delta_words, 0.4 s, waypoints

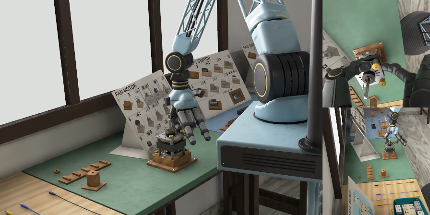R 47 606 1685, 0 100 0, 47 0 -88, 24, tips 0 -25 158, 30 125 157, 0 23 160, -30 122 159. Base. Camera 1524, -2 29 96, 100 6 0

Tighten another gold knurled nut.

R right 0 tipaway 0 close 9t500505500i500501499m500495500r500502498 B500500500
